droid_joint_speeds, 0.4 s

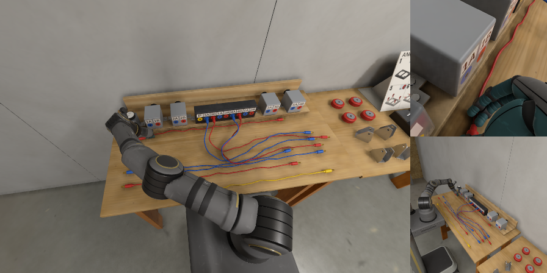R joints -65 80 -53 46 30 66 138, 534 357 868, 38 35 -86, 1 -93 -38, 20, tips 13 22 105, 20 57 106, 6 53 103. Torso joints 591. Base. Head -9 55. Camera 11 148 1553, 57 -9 -82, -15 -99 0

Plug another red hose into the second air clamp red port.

[-0.18, -0.10, -0.02, 0.30, 0.02, -0.10, -0.03, 0.69, 0.000, 0.000, 0.000, 0.000, 0.000, 0.000, -0.003, 0.012, 0.003, 0.001, 0.000, 0.000, 0.000, 0.00, 0.00]
